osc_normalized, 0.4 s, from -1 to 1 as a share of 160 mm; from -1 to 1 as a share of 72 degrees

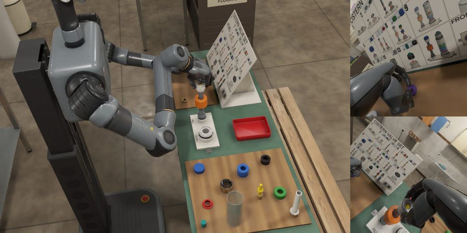R 483 96 221, 1 0 -100, 99 16 1, 32, tips 17 21 123, 26 70 124, 6 69 124, -14 43 56. L 531 393 8, 0 0 -100, -88 -48 0, 0, tips 17 -32 107, 25 -54 109, 6 -44 65, -13 -41 57. Base. Camera 283 -1166 1310, 4 71 -70, 99 -14 -8

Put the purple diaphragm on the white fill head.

[0.001, -0.001, 0.051, 0.000, 0.000, 0.000, 0.64, 0.000, 0.000, 0.000, 0.000, 0.000, 0.000, 0.000, 0.000, 0.000, 0.000, 0.000, 0.000, 0.002, -0.004, -0.006, 0.000, 0.000, 0.000, 1.00, 0.000, 0.000, 0.000, 0.000, 0.000, 0.000, 0.000, -0.007, -0.009, 0.000, 0.000, 0.000, 0.000, 0.000, 0.000]
